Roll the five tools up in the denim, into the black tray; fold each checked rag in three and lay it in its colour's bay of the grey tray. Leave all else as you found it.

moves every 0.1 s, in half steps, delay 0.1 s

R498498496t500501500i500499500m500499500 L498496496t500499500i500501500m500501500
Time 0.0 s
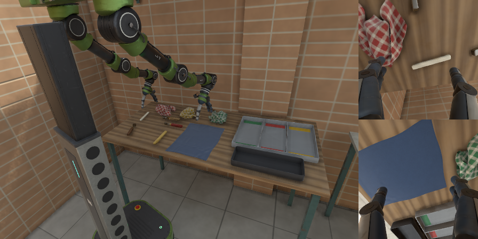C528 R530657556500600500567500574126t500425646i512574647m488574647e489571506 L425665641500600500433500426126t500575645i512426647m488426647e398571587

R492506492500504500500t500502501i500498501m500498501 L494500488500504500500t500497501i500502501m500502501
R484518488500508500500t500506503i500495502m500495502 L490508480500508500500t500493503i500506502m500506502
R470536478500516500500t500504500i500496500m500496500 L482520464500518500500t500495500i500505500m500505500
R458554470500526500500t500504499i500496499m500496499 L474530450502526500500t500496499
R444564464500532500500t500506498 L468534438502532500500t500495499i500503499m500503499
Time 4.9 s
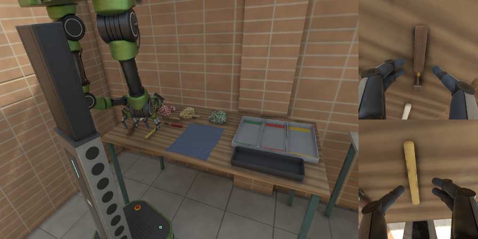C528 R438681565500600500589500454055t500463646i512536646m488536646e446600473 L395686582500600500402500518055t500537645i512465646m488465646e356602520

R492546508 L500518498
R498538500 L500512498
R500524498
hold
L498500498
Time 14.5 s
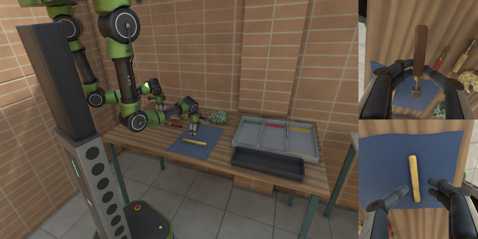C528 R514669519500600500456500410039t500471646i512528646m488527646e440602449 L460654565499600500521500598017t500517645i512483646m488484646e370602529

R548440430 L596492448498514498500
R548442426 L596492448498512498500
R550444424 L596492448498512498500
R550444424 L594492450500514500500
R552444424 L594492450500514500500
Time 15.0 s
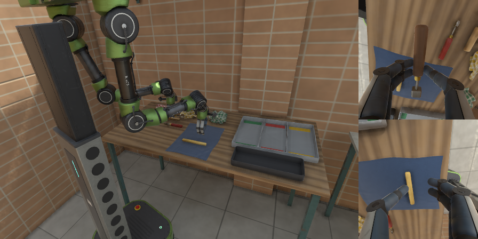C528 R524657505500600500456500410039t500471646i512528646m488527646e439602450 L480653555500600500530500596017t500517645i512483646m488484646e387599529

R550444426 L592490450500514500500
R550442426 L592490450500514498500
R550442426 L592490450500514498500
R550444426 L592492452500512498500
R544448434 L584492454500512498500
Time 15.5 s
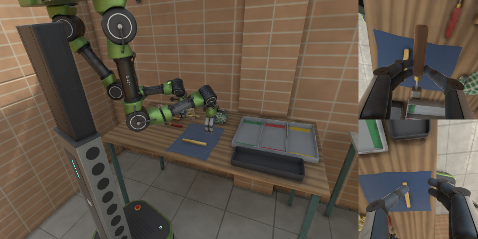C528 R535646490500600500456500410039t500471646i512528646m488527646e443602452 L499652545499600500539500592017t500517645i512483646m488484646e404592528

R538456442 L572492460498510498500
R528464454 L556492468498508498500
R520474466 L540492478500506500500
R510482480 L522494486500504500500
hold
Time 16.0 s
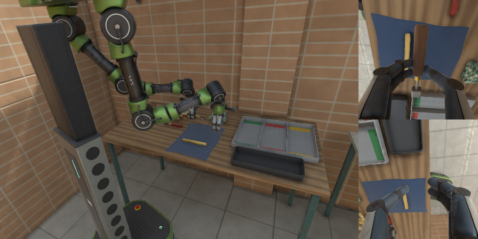C528 R542639480500600500456500410039t500471646i512528646m488527646e450602453 L512651539499600500544500590017t500517645i512483646m488484646e417584525

hold
hold
L498498500
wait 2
R498502500 L498500500
R498512500e502514500 L496512500e502514500
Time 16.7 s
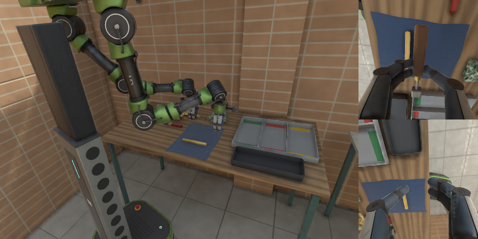C528 R542638479500600500456500410039t500471646i512528646m488527646e451602453 L513651538499600500545501589017t500517645i512483646m488484646e419583525

R498528500e502532500 L496528500e502530500
R496546500e500548500 L496546500e502546500
R498562500e498554500 L498560500e504552500
R498564500e498556500 L498564500e504554500
R498564500e498556500 L498564500e504554500
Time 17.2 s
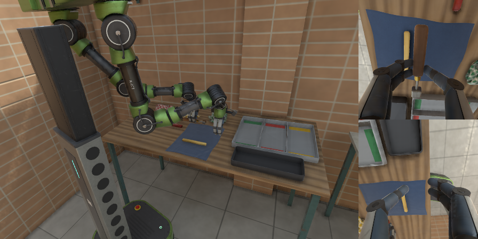C528 R542645479500600500456500410039t500471646i512528646m488527646e451608453 L513658538499600500545501589017t500517645i512483646m488484646e419589525

R496556500e500556500 L496558500e502556500
R496556500e500556500 L496556500e502556500
R496552500e500556500 L496552500e502556500
R498552500e502556500 L496552500e502556500
R498552500e502556500 L498552500e502556500
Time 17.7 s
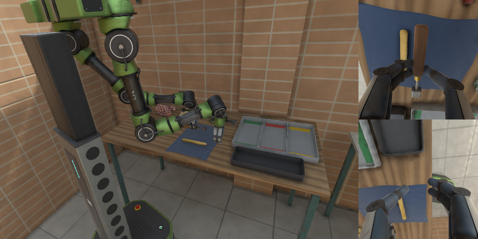C528 R542657479500600500456500410039t500471646i512528646m488527646e451619453 L513670538499600500545501589017t500517645i512483646m488484646e419600525

R498546500e504558500 L498544500e500558500
R498532500e504546500 L498530500e500546500
hold
hold
R496500498
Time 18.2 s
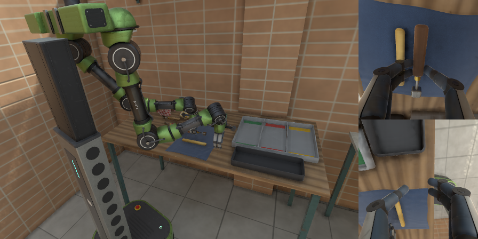C528 R543665480500600500456500410039t500471646i512528646m488527646e451629453 L513678538499600500545500589017t500517645i512483646m488484646e419610525

hold
hold
hold
L502506498
L506514498
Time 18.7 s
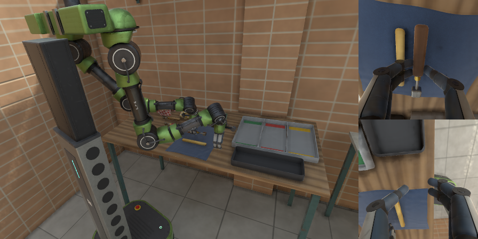C528 R542666479500600500456500410039t500471646i512528646m488527646e451629453 L513678538499600500545501589017t500517645i512483646m488484646e419610525

L510526496500498498500
L512534496
L510536496
L506532498
L500528498
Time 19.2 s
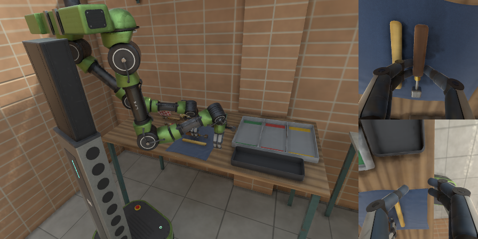C528 R542666479500600500456500410039t500471646i512528646m488527646e451629453 L515684537500600500544500590017t500517645i512483646m488484646e423607524

L498520498
L498512500
hold
hold
hold
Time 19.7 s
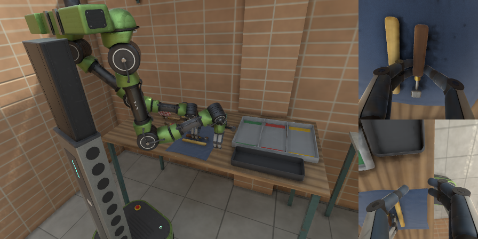C528 R542666479500600500456500410039t500471646i512528646m488527646e451629453 L516688537500600500544500590017t500517645i512483646m488484646e425605524

hold
hold
hold
L496496500
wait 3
Lt500490497i500509497m500509497
Lt500497499i500503499m500503499
Lt500501500i500499500m500499500
Lt500502500i500498500m500498500
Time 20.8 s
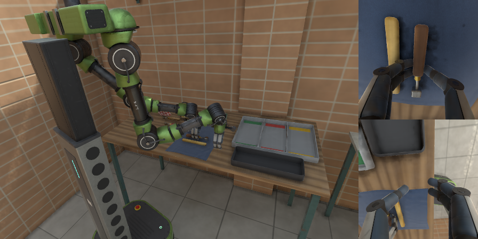C528 R542666479500600500456500410039t500471646i512528646m488527646e451629453 L516688537500600500544500590018t500518645i512483646m488484646e425605524

Lt500503500i500497500m500497500
Lt500503500i500497500m500497500
Lm500497500
Li500498500
Lt500501500m500498500
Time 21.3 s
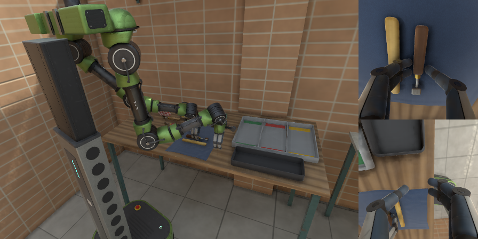C528 R542666479500600500456500410039t500471646i512528646m488527646e451629453 L516688537500600500544500590026t500522646i512479646m488479646e425605524

Lt500501500i500499500
Li500499500
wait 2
L496482502t500501500i500499500m500499500
L492464506t500502500i500498500m500498500
L482444518
L470434534500502500500t500503500i500497500m500497500
L454446554
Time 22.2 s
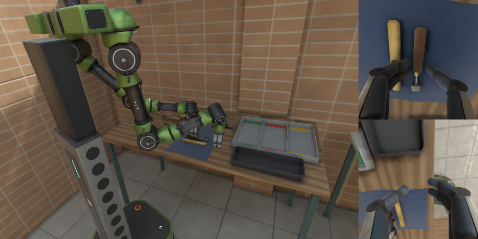C528 R543666479500600500456500410039t500471646i512528646m488527646e451629453 L515684538500600500544500590031t500525646i512476646m488477646e423608525

L442466570t500503500i500497500m500497500
L432486578
L430494584t500503500i500497500m500497500
L430498586500502500500t500502500
L430498586t500503500i500497500m500497500
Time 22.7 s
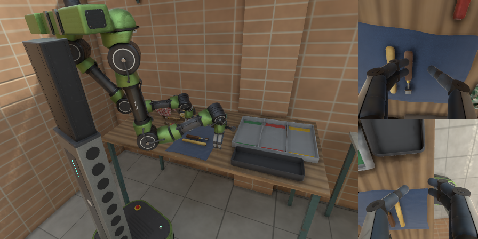C528 R542666479500600500456500410039t500471646i512528646m488527646e451629453 L505677551500600500545500589038t500528646i512473647m488473647e410617530

L430498588
L428498586t500502500i500498500m500497500
L428498588502502500500i500498500m500498500
L428498586t500502500i500497500m500497500
L430498586t500502500i500498500m500498500
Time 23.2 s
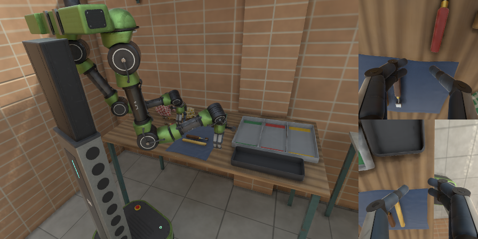C528 R542666479500600500456500410039t500471646i512528646m488527646e451629453 L491677569500600499546500589045t500531646i512470647m488469647e398622534

L430502584t500503500i500498500m500498500
L438508576t500502500
L448516564
L466524542
L480528522500502500500
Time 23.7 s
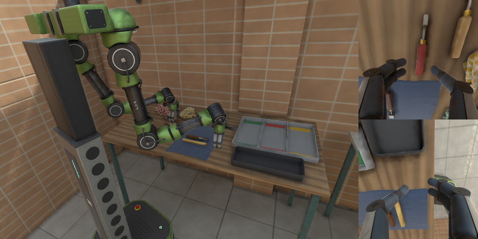C528 R542666479500600500456500410039t500471646i512528646m488527646e451629453 L479678585500600500546500589050t500534646i512468647m488467647e389625537

R498498500 L490522508
L496512502
hold
hold
hold
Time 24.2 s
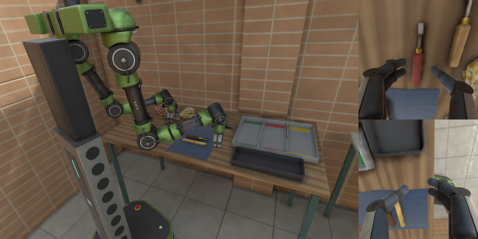C528 R542666479500600500456500410039t500471646i512528646m488527646e451629453 L476682587500600500547500588050t500534646i512467647m488467647e388625538

L498508500
L496520502500498500500
L496530502
L496534502
L496532502
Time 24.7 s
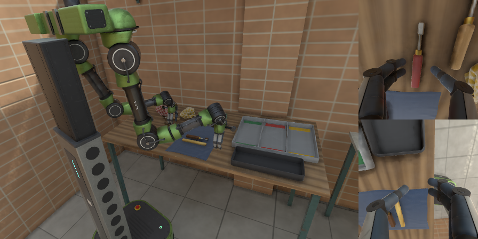C528 R542666479500600500456500410039t500471646i512528646m488527646e451629453 L476685588500600500547500589050t500534646i512467647m488467647e388625538

L496526502
hold
hold
hold
hold
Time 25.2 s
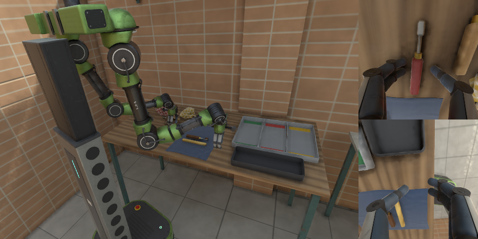C528 R542666479500600500456500410039t500471646i512528646m488527646e451629453 L476689588500600500546500589050t500534646i512467647m488467647e388625538

Lt500495500i500505500m500505500
hold
Lt500495500i500505500m500505500
Lt500495500i500505500m500505500
Lt500495500i500505500m500505500
Lt500495500i500505500m500505500
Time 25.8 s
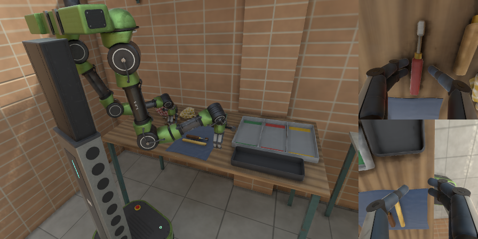C528 R542666479500600500456500410039t500471646i512528646m488527646e451629453 L476689588500600500546500589037t500528646i512474647m488473647e388625538

Lt500495500i500505500m500505500
Lt500495500i500505500m500505500
Lt500495500i500505500m500505500
Lt500495500i500505500m500505500
Lt500495500i500505500m500505500
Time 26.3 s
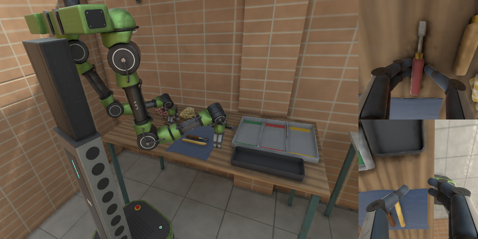C528 R542666479500600500456500410039t500471646i512528646m488527646e451629453 L476689588500600500546500589022t500520646i512481647m488481647e388625538

Lt500495500i500505500m500505500
Lt500497499i500502499m500502499
L498500500t500492496i500506497m500506497
Lt500486494i500510496m500510496
Lt500485494i500512496m500512496
hold
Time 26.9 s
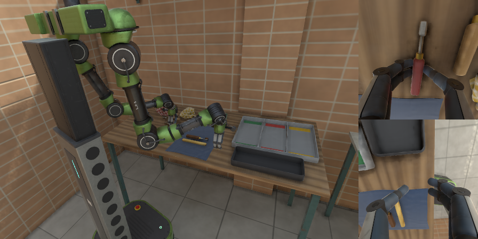C528 R542666479500600500456500410039t500471646i512528646m488527646e451629453 L476689588500600500546500589017t500517645i512483646m488482646e388625538

hold
L498482498
L500464494
L506440484
L516426470500498500500
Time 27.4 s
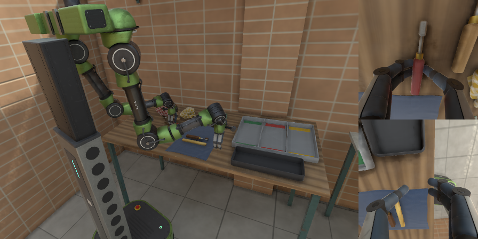C528 R542666479500600500456500410039t500471646i512528646m488527646e451629453 L476686588500600500546500589017t500517645i512483646m488483646e388625538

L530436450
L542456432
L550478420
L554492414
L556496412
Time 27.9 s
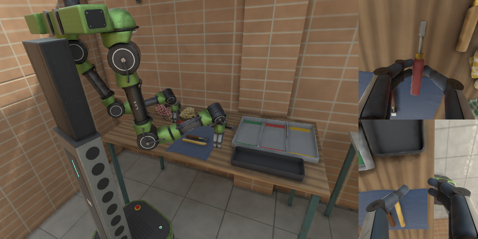C528 R542666479500600500456500410039t500471646i512528646m488527646e451629453 L483677576500600500546500589017t500517645i512483646m488483646e391625536

L558498412
L558500412
L558500414498498500500
L556500414
L556498414
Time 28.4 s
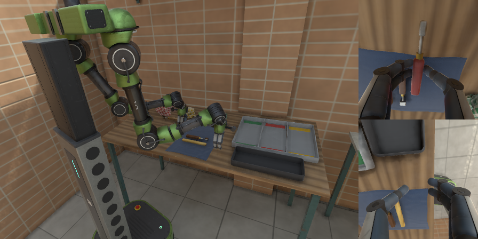C528 R542666479500600500456500410039t500471646i512528646m488527646e451629453 L495677559500600500545500589017t500517645i512483646m488483646e400621532

L556498412
L556496410
L556498410
L554500412
L548506422
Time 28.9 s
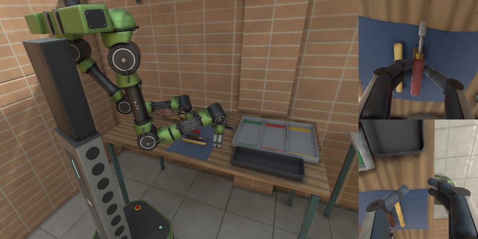C528 R542666479500600500456500410039t500471646i512528646m488527646e451629453 L507677542499600500545501589017t500517645i512483646m488483646e412616527

L540514436
L526522458500498498500
L512526478
L504520490
L498510496500500500500
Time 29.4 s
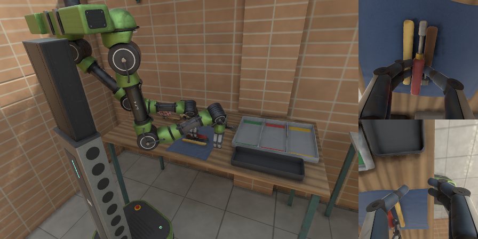C528 R543666479500600500456500410039t500471646i512528646m488527646e451629453 L514681532500600500544500590017t500517645i512483646m488483646e421609522

hold
L498498500
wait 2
L498504502
L496508502500500498500
L496512502
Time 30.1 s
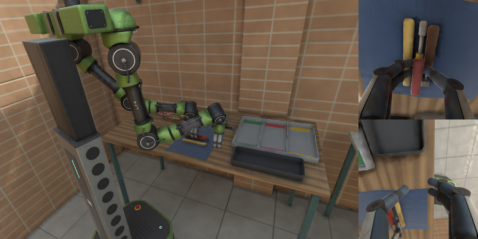C528 R542666479500600500456500410039t500471646i512528646m488527646e451629453 L514682531500600500544500590017t500517645i512483646m488483646e422608522

L496512502
hold
hold
hold
hold
